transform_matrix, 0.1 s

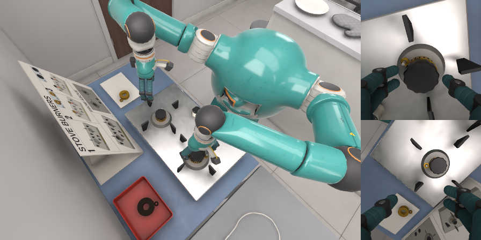R 364 -294 189, 0 0 -100, 88 47 0, 72, tips 0 -45 145, 12 43 146, -12 44 147. L 448 -36 101, 0 0 -100, 84 -54 0, 67, tips 0 42 145, 12 -42 146, -12 -41 147. Base. Camera 674 5 721, -43 -23 -88, -54 84 4
right matrix: -0.473 0.881 -0.002 0.364 0.881 0.473 0.002 -0.294 0.003 -0.001 -1.000 0.189; gripper: 0.072; thumb: 0.000 -0.045 0.145; index: 0.012 0.043 0.146; middle: -0.012 0.044 0.147
left matrix: 0.544 0.839 0.004 0.448 0.839 -0.544 0.002 -0.036 0.003 0.002 -1.000 0.101; gripper: 0.067; thumb: 0.000 0.042 0.145; index: 0.012 -0.042 0.146; middle: -0.012 -0.041 0.147
base: 0.000 0.000 0.000

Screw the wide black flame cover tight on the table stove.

right matrix: -0.474 0.881 -0.002 0.364 0.881 0.474 0.002 -0.294 0.003 -0.001 -1.000 0.188; index: 0.012 0.044 0.146
left matrix: 0.078 0.997 0.002 0.447 0.997 -0.078 0.002 -0.036 0.002 0.002 -1.000 0.100; gripper: 0.068; thumb: 0.000 0.043 0.145; middle: -0.012 -0.042 0.147
